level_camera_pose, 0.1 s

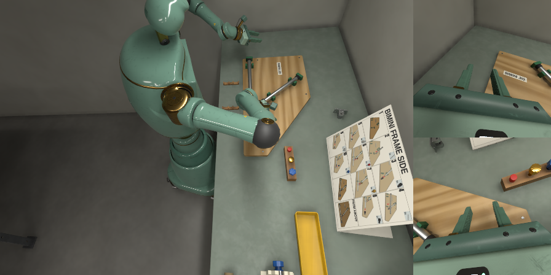R 181 948 619, 59 80 -11, -17 -1 -98, 47. L 170 896 1178, 86 45 22, 19 13 -97, 41. Base. Camera 1026, -12 85 51, 99 14 0
R545737405559580489483499402047 L543724544586545522519513403041 B500500500

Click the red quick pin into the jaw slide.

R550738392567572484479499402047 L543724544586545523519513403041
